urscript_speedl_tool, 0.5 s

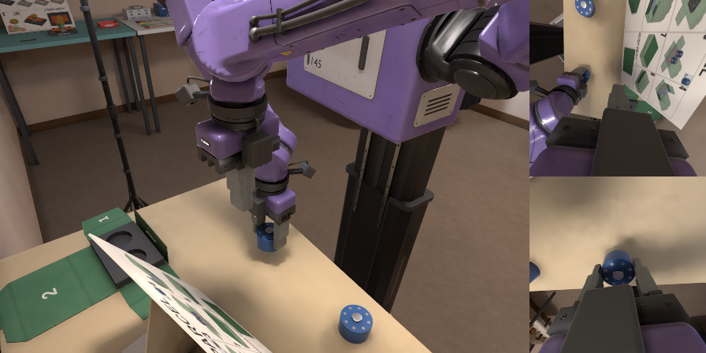R 14 520 543, 0 100 0, -66 0 75, 55. L -30 306 387, 0 100 0, -76 0 -65, 0. Base. Camera 589, 0 57 82, 100 -1 0

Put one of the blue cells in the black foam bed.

speedl(in_tool([0.170, 0.121, -0.020, 0.01, 0.00, 0.21]), a=5) # right
rq_move(124) # right
speedl(in_tool([0.000, 0.000, 0.000, 0.00, 0.00, 0.00]), a=5) # left
rq_move(254) # left
set_base([0.000, 0.000, 0.000])
